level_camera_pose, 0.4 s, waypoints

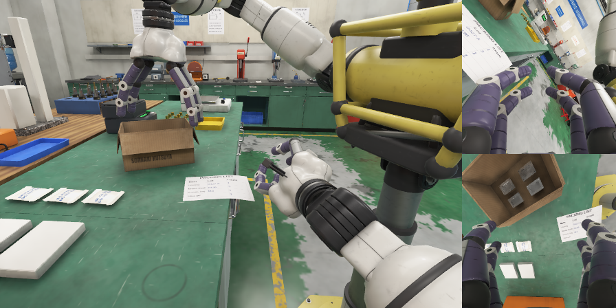R -219 160 759, -8 100 2, 98 8 -17, 202, tips 29 -117 235, 29 116 235, -29 116 235, -29 -116 235. L 142 297 668, -13 14 98, 58 -79 19, 35, tips 29 30 235, 29 -31 235, -29 -30 234, -29 31 235. Camera 376, 0 36 93, 100 -1 0
R445540440492600502598508483202t500500500i500500500m500500500r500500500 L535574417487514598558421519035t500500500i500500500m500500500r500500500

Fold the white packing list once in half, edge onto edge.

R438553424486599498599514510202 L537584412456497590531406512035t500501500m500499500r500499500
